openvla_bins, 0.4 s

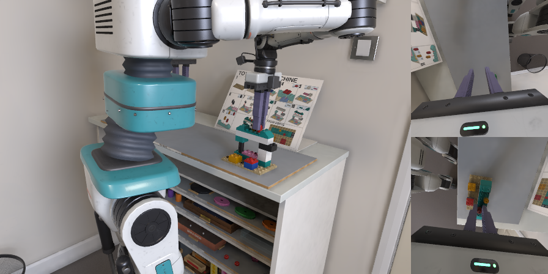R 169 -37 964, -5 95 31, 70 -18 69, 14. L -105 -181 1259, -5 95 31, -72 18 -67, 34. Base. Camera 395, 5 -95 -30

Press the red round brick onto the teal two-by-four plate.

127 130 128 128 128 128 1 128 128 128 128 128 128 69 128 128 128
